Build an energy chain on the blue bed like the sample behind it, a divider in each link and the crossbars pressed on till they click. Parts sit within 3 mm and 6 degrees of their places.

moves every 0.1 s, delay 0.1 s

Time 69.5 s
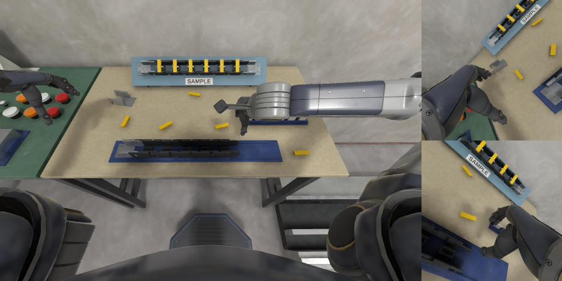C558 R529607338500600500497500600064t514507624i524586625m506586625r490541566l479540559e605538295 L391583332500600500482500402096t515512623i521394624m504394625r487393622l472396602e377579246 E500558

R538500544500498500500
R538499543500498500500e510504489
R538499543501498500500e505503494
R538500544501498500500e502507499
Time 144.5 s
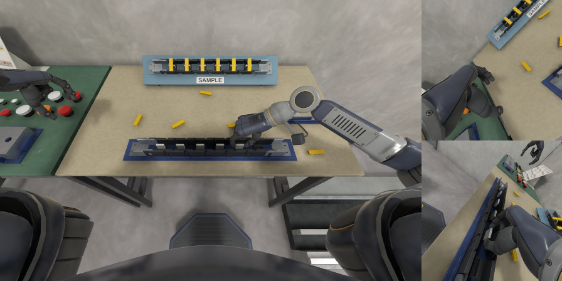C558 R526618320487599496401487501017t514525624i515568625m507545563r490543556l478541551e617576275 L391582332500600500483500402064t515493625i524414626m506414626r490460566l479460559e374568239 E500558

R500486499i500501500r500497505
R510478503t501499500i500501500m499500506r500499506l501499505e504487500
R526473510500500499500m499500505e507483496
R540477516501500498500m500500505r500500504l500500503e508486491
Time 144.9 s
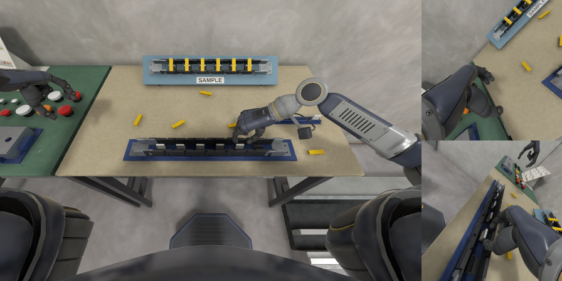C558 R529611321487599496401487501018t515524624i515570625m506544570r490540562l478540556e618573275 L391582332500600500483500402064t515493625i524414626m506414626r490460566l479460559e374568239 E500558

R549488520501500498500m500500502l500500502e506492490
R554496522501500498500m500500502r500500502l500500502e504495492
R556499523501499497500r500500501e503495495
R556500523501499497500e502494498
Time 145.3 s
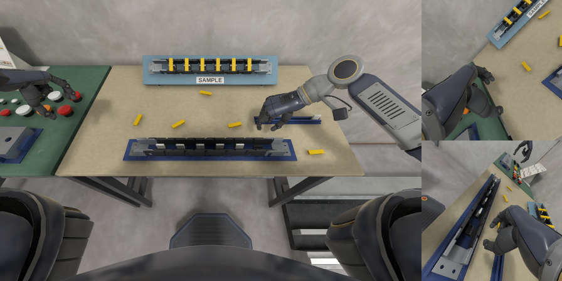C558 R551606330490599497400490501018t515524624i515570625m506543574r490540566l478540559e621569271 L391582332500600500483500402064t515493625i524414626m506414626r490460566l479460559e374568239 E500558

R555500523501500497500l501499501e500492504
R555500523501500496500e499490507
R555500523501500496500e497490511
R555500523501500496500e495490515
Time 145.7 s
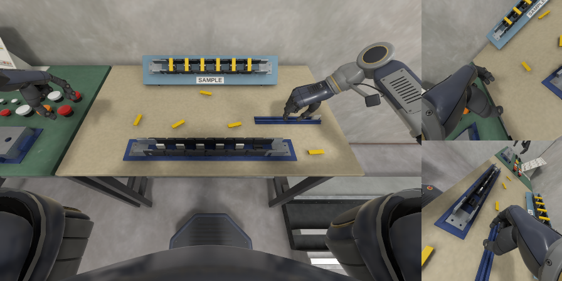C558 R575606341494600499400494500018t515524624i515570625m506543574r490540566l479539560e622566271 L391582332500600500483500402064t515493625i524414626m506414626r490460566l479460559e374568239 E500558

R555500523e492490519
R552502522501500497500e490489523
R546504519501500497500e488489525
R535508514
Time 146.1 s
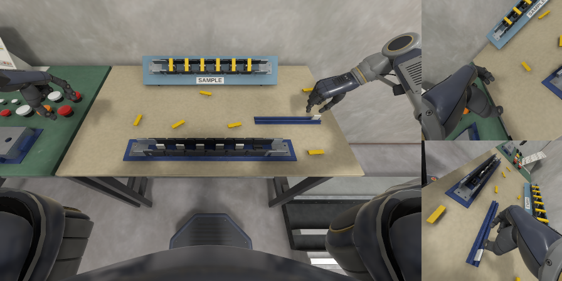C558 R599607351498600500400498500018t515524624i515570625m506543574r490540566l479539560e619561279 L391582332500600500483500402064t515493625i524414626m506414626r490460566l479460559e374568239 E500558

R520512508
R509511503500500498500
R503505501
hold
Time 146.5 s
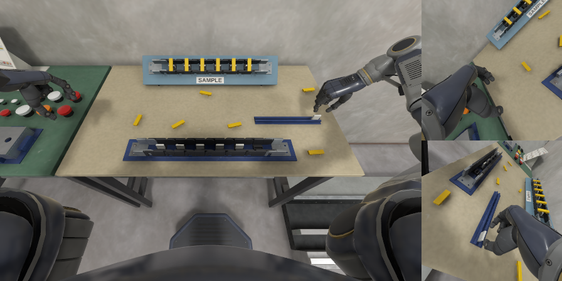C558 R607611354499600500400499500018t515524624i515570625m506543574r490540566l479539560e615561285 L391582331500600500483500402064t515493625i524414626m506414626r490460566l479460559e374568239 E500558

hold
hold
hold
R499504499
R499509498
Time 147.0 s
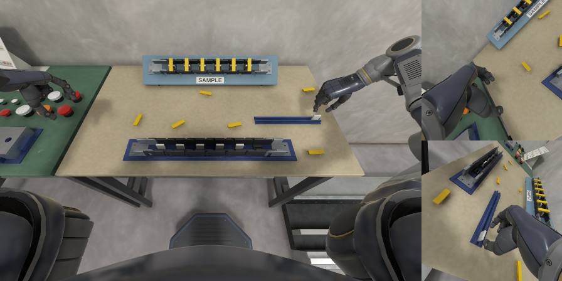C558 R607611355500600500400500500018t515524624i515570625m506543574r490540566l479539560e614561285 L391582331500600500483500402064t515493625i524414626m506414626r490460566l479460559e374568239 E500558

R499513498
R499513499
R499510499
R500506499
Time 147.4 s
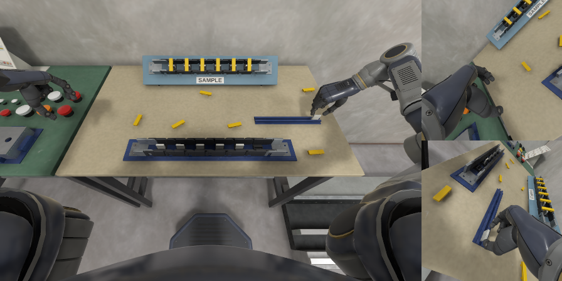C558 R607616354500600500400500500018t515524624i515570625m506543574r490540566l479539560e614564285 L391582332500600500483500402064t515493625i524414626m506414626r490460566l479460559e374568239 E500558

R500503499
R500501499
hold
hold
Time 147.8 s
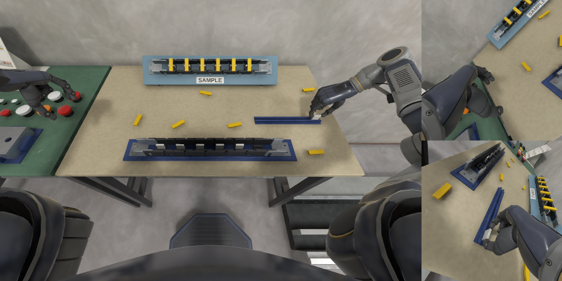C558 R607618354500600500400500500018t515524624i515570625m506543574r490540566l479539560e614565285 L391582332500600500483500402064t515493625i524414626m506414626r490460566l479460559e374568239 E500558

R500500498t500503500i500496500
R500501498t500504500i500495500
Rt500504500
Rt500504500
Rt500502499i500496499
Rt500506498i501492498m500500498r500500498l500501498
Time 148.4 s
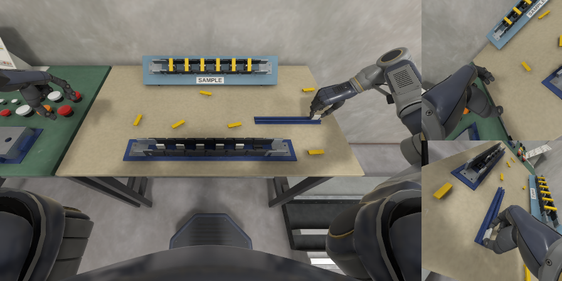C558 R607619354500600500400500500013t515527624i515567626m506543574r490540566l479539560e614565285 L391582332500600500483500402064t515493625i524414626m506414626r490460566l479460559e374568239 E500558

Rt501510498i502488497m500500497r500500497l501500497
R500498499t501510498m500500497r500500497l501500497
R500491499t501511498m500500497r500500497l501500497
R498483498m500500497r500500497
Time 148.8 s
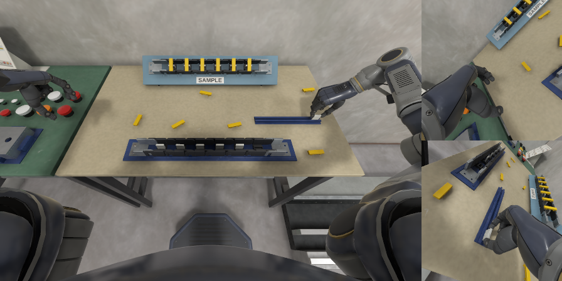C558 R607618354500600500400500500012t515527624i516565625m506543571r490540563l479539557e614565285 L391582332500600500483500402064t515493625i524414626m506414626r490460566l479460559e374568239 E500558

R490474493500500499500m500500497r500500497l500500498e508487491
R479469488m500500497r500500497l500500498
R466476480500500498500
R457487475500500498500m500500497r500501497l500501498
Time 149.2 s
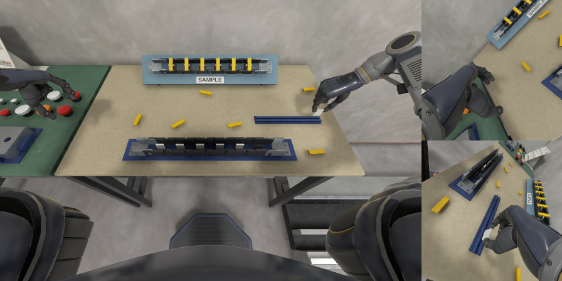C558 R600607351501600500400501500012t515527624i516565625m506544567r490540559l479539554e617560281 L391582331500600500483500402064t515493625i524414626m506414626r490460566l479460559e374568239 E500558

R453495473500500498500e510503478
R451499473500500498500m500500497e507502483
R451500473500500498500m500501498r499501499l500501499e505501487
R451500473500500499500e503500492
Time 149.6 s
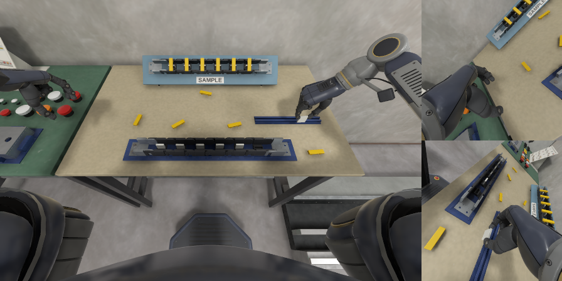C558 R577605338506600500400506500012t515527624i516565625m506544563r490541557l479540552e623561269 L391582332500600500483500402064t515493625i524414626m506414626r490460566l479460559e374568239 E500558

R451500473499500498500
R452500473499501498500r500502499l500501499
R452501473500500499500e498499505
R454503474500500499500e496496510
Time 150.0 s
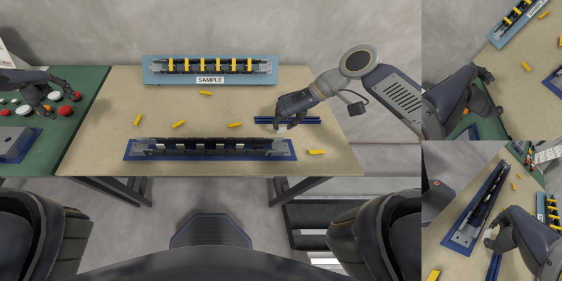C558 R558605328510600499400510501012t515527624i516565625m506545563r490542556l478542551e623560269 L391582332500600500483500402064t515493625i524414626m506414626r490460566l479460559e374568239 E500558

R462509478500500499500e496500510
R472516484e496504509
R485518491500500500500e497508505
R496516497e498509502
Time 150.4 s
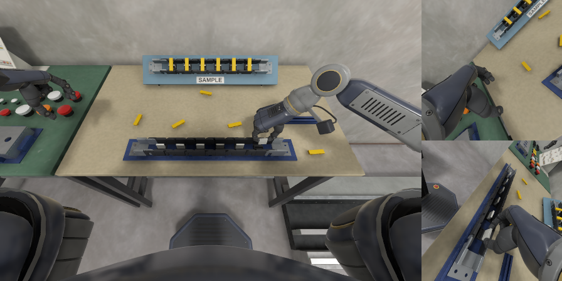C558 R543610320512599499401512500012t515527624i516565625m506545563r490543556l478542551e622560273 L391582332500600500483500402064t515493625i524414626m506414626r490460566l479460559e374568239 E500558

R500509499
R501503499
hold
hold
R501500500501501500500
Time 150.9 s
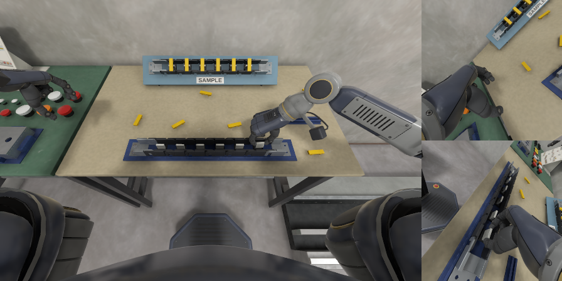C558 R543614319511599499401511500012t515527624i516565625m506545563r490543556l478542551e621563273 L391582332500600500483500402064t515493625i524414626m506414626r490460566l479460559e374568239 E500558

R500502500
R500503499
R500503499
R499502499
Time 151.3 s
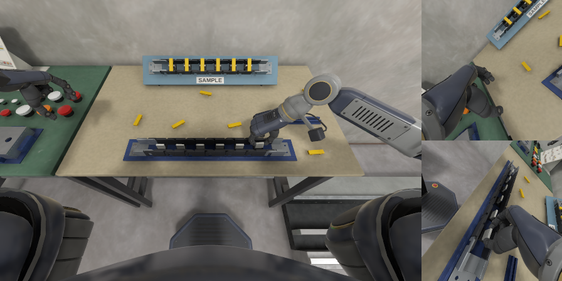C558 R543615320511599500401511501012t515527624i516565625m506545563r490543556l478542551e621563273 L391582332500600500483500402064t515493625i524414626m506414626r490460566l479460559e374568239 E500558

R499501499
R501501499500500503500
R503502499500500507500t502511497
R505503499500500508500
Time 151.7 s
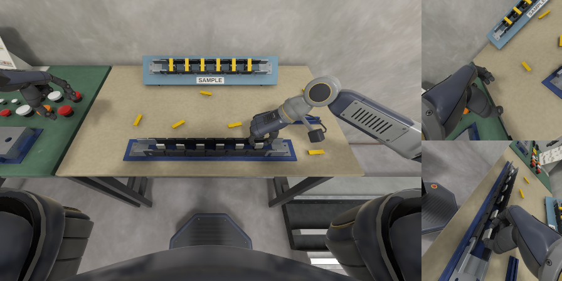C558 R543616320507600500400507501012t515527624i516565625m506545563r490543556l478542551e622566271 L391583332500600500483500402064t515493625i524414626m506414626r490460566l479460559e374568239 E500558

R505503499501501507500
R503502499501500504500
R501501499500500502500
hold
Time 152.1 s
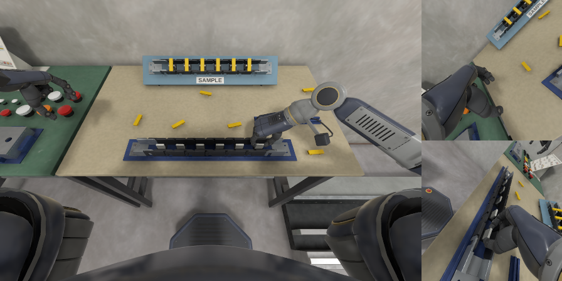C558 R543617320500600501400500502012t516528624i516566625m506545563r490543556l478542551e622570267 L391582332500600500483500402064t515493625i524414626m506414626r490460566l479460559e374568239 E500558

hold
R500500499t501508498i501492498
R500501499t500503499i500497499
Rt500499500i500501500
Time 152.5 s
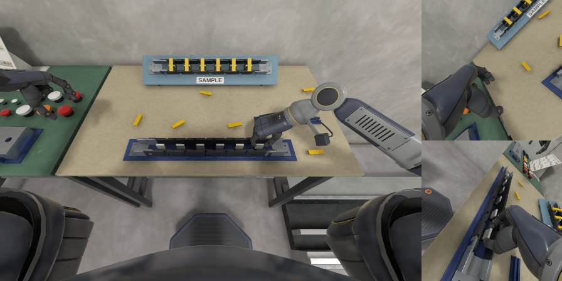C558 R543617320499600500400499502013t516527624i516566625m506545563r490543556l478542551e622571266 L391582332500600500483500402064t515493625i524414626m506414626r490460566l479460559e374568239 E500558

Rt500498500i500502500
Rt500498500i500503500
Rt500498500i500502500
Rm500500501r500500501l500500501
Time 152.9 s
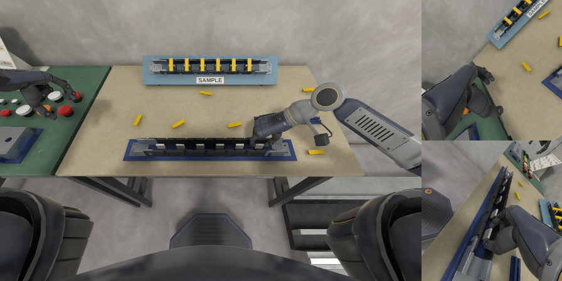C558 R543618320499600500400499502016t516525624i515569625m506545563r490543556l478542551e622571266 L391582332500600500483500402064t515493625i524414626m506414626r490460566l479460559e374568239 E500558

Rm500499505r500498504l500498504
Rt500499500i500501500m500500506r500499503l500499503 Lt500502500i499497500m500505498
Rt499499500m500500506r500498506l500499504 Lt500508501i496491501m499523489
Rm500500506r500500504l500500503 Lt500515500i494485500m499535472
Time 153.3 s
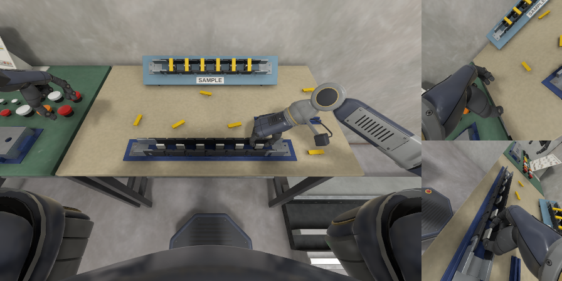C558 R543618320499600500400499502018t516524624i515570625m506544568r490542559l478541554e622571266 L391582332500600500483500402064t515494625i523411626m506418624r490460566l479460559e374568239 E500558

Rm500499504r500500504l500500503 Lt500516498i493486498m500534461
Rm500500502r500500502 Li495491498m501518463
Rm500500502r500500502l501500502 Lm501506482
Lm501502493
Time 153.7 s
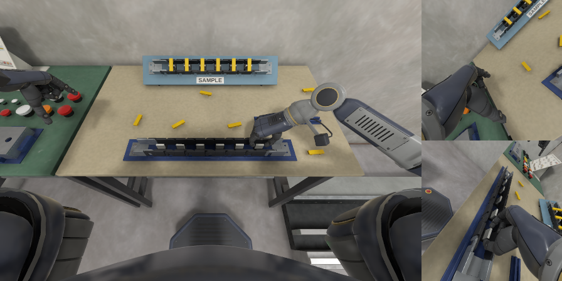C558 R543618320499600500400499502018t515523624i515570625m507543573r490541564l478541557e622571266 L391582332500600500483500402070t515511623i516395624m506456580r490460566l479460559e374568239 E500558

Rr500499501 Lm500500496
Rr500499501l500499501 Lm500500496
hold
hold
R501491499 L506503502t500487501i500508501
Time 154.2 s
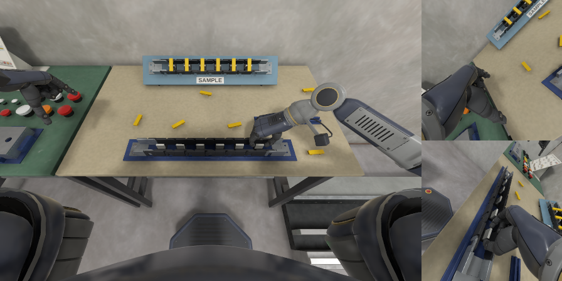C558 R543618320499600500400499502018t515523624i515570625m507543574r490540566l478540559e622571266 L391582332500600500483500402070t515512623i515396624m506456574r490460566l479460559e374568239 E500558

R503482499500502500500e503487500 L513508507t500483501i500512501
R514473501500509500500 L523514514t500485501i500511500
R528467504500518500500 L532518519t500494500i500506499
R541469506500524500500 L539521522t500496500i500497499e502505525
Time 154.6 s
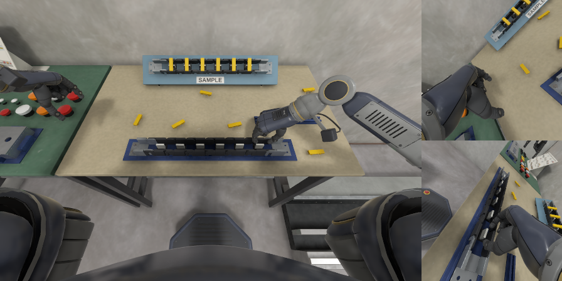C558 R546610320500600500400500508018t515523624i515570625m507543574r490540566l478539559e624566264 L397586335500600500483500402048t515496624i515409626m506456574r490460566l479460559e374569243 E500558

R549474507500529500500 L541524523t500490500i500505501m500500499r500500499l500500499e503505527
R553478508500532500500 L541526523t500499500i500503500m500501500r499500500l500501500e505507529
R553481509500534500500 L539527522i500504500m500500501
R553481509499535500500e501482465 L532528519t500503500i500498499m500500501r500500501
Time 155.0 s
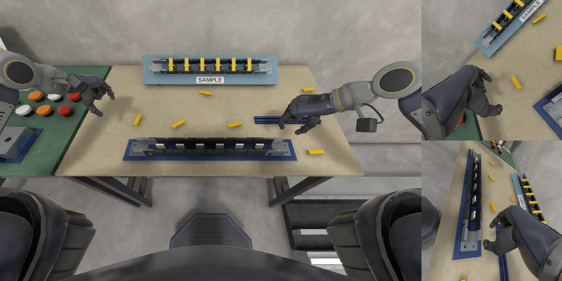C558 R566598324500600501413499549018t515523624i515570625m507543574r490540566l478539559e627560247 L414597346500600500483500402039t515489624i515412626m506457574r490460565l478461559e375572255 E500558

R553481509500534500500e499479470 L525527515t500492500i500506500m500500498r500500499l501500499
R553481508500533500500e497478477 L515522509t500501500i500501500m500500499r501500500l501500500
R552481508500531499500e497479483 L506516503
R548482507500527499500e497482490 L501509499m500500501r500500501
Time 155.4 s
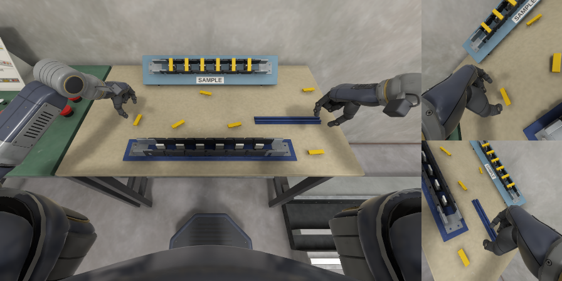C558 R590590328499600500449499586018t515523624i515570625m507543574r490540566l478539559e627551233 L425608353500600500483499402037t515488625i515416626m506457573r490460565l479461559e379577263 E500558

R542484506500521500500e498486494
R531488505500514500500e499491498 L499500499
R520492503500508499500e499492500
R510497501500504499500
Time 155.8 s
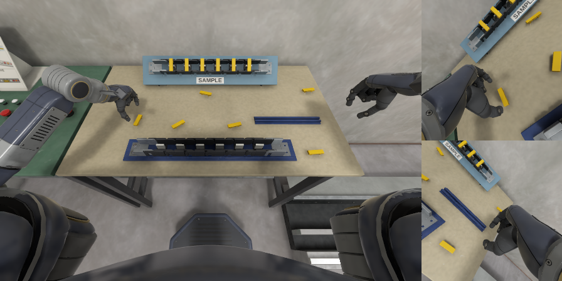C558 R609583331499600500481500598018t515523624i515570625m507543574r490540566l478539559e626545230 L425611353500600500483500402043t515493624i515414626m506457574r490460566l479461559e379579263 E500558

hold
L500499499
hold
hold
hold
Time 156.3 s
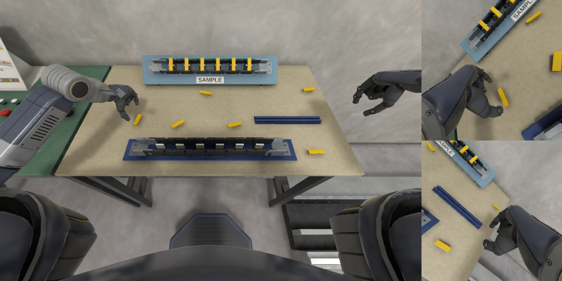C558 R611583332500600500483500599018t515523624i515570625m507543574r490540566l478539559e626544230 L425611353500600500483500402043t515493624i515414626m506457574r490460566l479461559e379578263 E500558

R499499499 L499499499
R498499499 L498500499
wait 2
L500499499
hold
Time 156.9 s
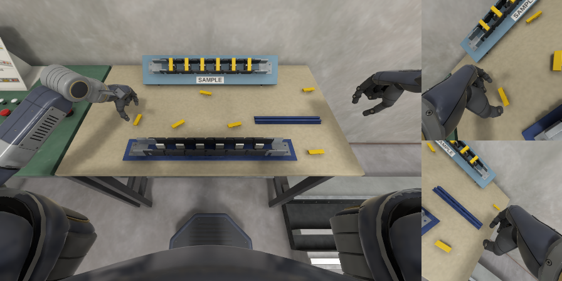C558 R610583332500600500483500599018t515523624i515570625m507543574r490540566l478539559e626544230 L425611353500600500483500402043t515493624i515414626m506457574r490460566l479461559e379578263 E500558

L500504499
L500513499
L499520499
L499524499
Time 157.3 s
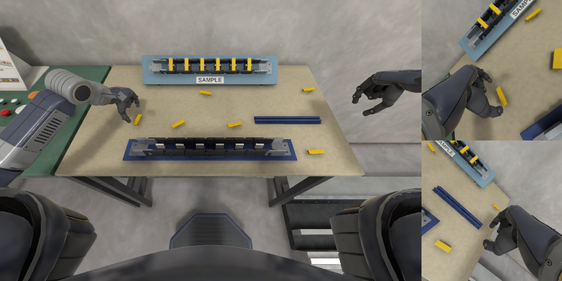C558 R610583332500600500483500599018t515523624i515570625m507543574r490540566l478539559e626544230 L425614353500600500483500402043t515493624i515414626m506457574r490460566l479461559e379580262 E500558

L499522500e503509496
L500516499
L500509499
hold
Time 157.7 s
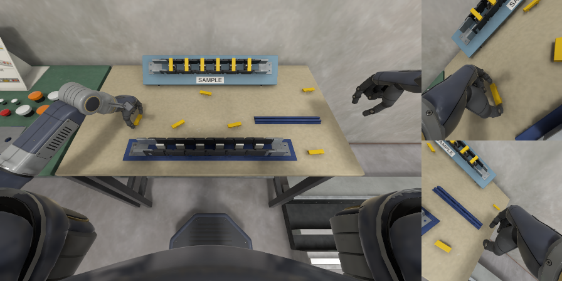C558 R610583332500600500483500599018t515523624i515570625m507543574r490540566l478539559e626544230 L425623353500600500483500402043t515493624i515414626m506457574r490460566l479461559e381584261 E500558

hold
hold
L499500499t500495500i500504500
L499501499
L499502499t500495500i500504500
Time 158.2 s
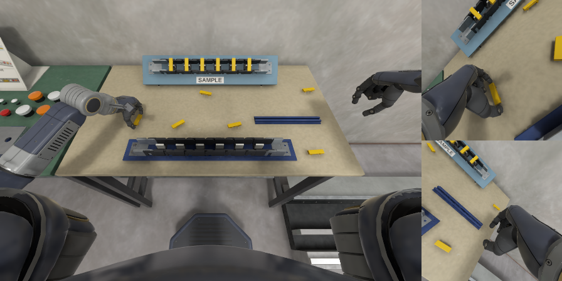C558 R610583332500600500483500599018t515523624i515570625m507543574r490540566l478539559e626544230 L425624353500600500483500402039t515491624i515416626m506457574r490460566l479461559e381585260 E500558

Lt500496500i500505500
Li500505500
Lt500501500i500501500
Lt501495500i501505500m500500499r500500499
L500498499t501488499i501512499m500500497r500500497l500500498
L500492499t501482498i501517498l501500497
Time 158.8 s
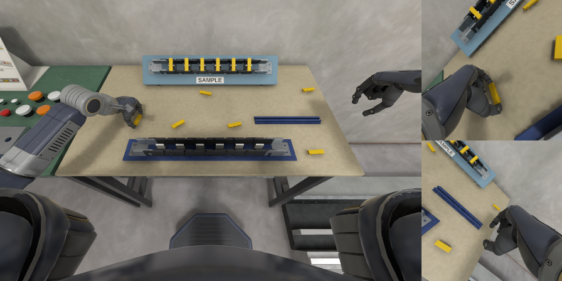C558 R610583332500600500483500599018t515523624i515570625m507543574r490540566l478539559e626544230 L424624353500600500483500402034t515487625i515419626m506457574r490460566l479461559e381585260 E500558

L501483498500499500500m500500497r500500497
L505472494499498500500t501482497i502518497m500500497r500500497l501499497
L510465488498497500500t501482497i502519497m500500497r500500497e495481509
L519468478498496500500m500500497r500500497l500500498e495482506
